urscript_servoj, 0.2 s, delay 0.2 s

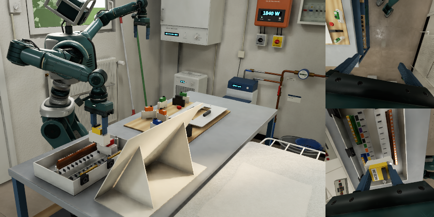R joints 61 124 -76 112 -79 74 121, 195 -572 133, -1 0 -100, -75 67 1, 45. L joints 139 52 -114 82 -63 110 -117, 447 343 392, 0 0 -100, -57 82 0, 110. Torso joints 425. Base. Camera 248 -1694 624, 16 93 -34, 99 -16 4
servoj([1.0566, 2.1588, -1.3299, 1.9611, -1.3836, 1.2981, 2.1088]) # right
rq_move(152) # right
servoj([2.4244, 0.9005, -1.9917, 1.4254, -1.1003, 1.9113, -2.0345]) # left
rq_move(0) # left
set_torso([0.425])
set_base([0.000, 0.000, 0.0000])

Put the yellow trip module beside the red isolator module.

servoj([1.0276, 2.1119, -1.4463, 1.9509, -1.4368, 1.1605, 2.1292]) # right
rq_move(180) # right
servoj([2.4244, 0.9015, -1.9920, 1.4263, -1.1006, 1.9112, -2.0347]) # left
set_base([0.000, 0.000, 0.0001])
